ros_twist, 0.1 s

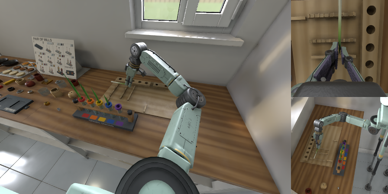R 747 273 72, -2 34 -94, 100 -2 -3, 7. Base. Camera 234 20 498, 68 18 -71, 25 -97 0

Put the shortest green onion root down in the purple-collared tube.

twist: {linear: {x: -0.088, y: -0.032, z: 0.084}, angular: {x: -0.10, y: 0.89, z: -0.88}}
gripper: {position: 0.006}
cmd_vel: {linear: {x: 0.000, y: 0.000}, angular: {z: 0.00}}
